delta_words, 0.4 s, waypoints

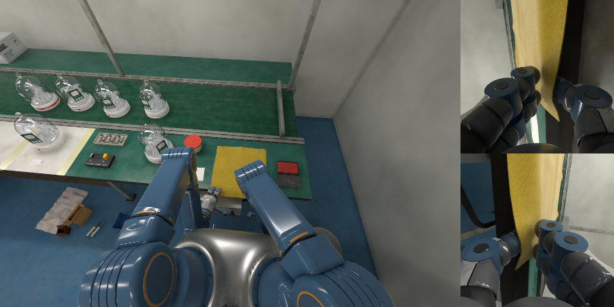R 150 835 319, -12 30 95, 3 -95 31, 5, tips 0 -22 116, 15 6 119, -15 5 118. L -69 835 341, 30 30 90, -3 95 -31, 5, tips 0 21 116, 15 -6 119, -15 -6 119. Camera 849, 0 83 56, 100 0 0

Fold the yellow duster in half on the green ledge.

R up 3 close 5t500508496i500497498m500498499 L up 3 away 1 close 5t500495500i500501500m500501500
